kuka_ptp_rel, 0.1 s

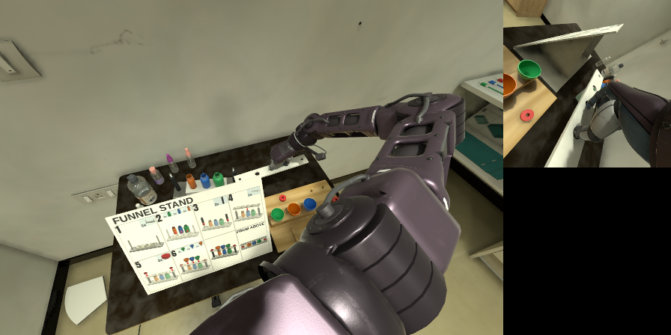R joints 26 88 -62 89 -46 38 79, 366 -424 176, 16 -12 -98, 41 91 -4, 21, tips 12 16 104, 13 62 105, 5 38 53, -8 35 47, -18 35 43. Torso joints 780. Base. Head -42 52. Camera 105 -55 744, 45 -41 -79, -68 -74 0

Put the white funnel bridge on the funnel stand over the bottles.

PTP_REL {A1 2.81, A2 -3.02, A3 0.19, A4 0.01, A5 -6.32, A6 0.50, A7 7.29}
GRIP(5.5)
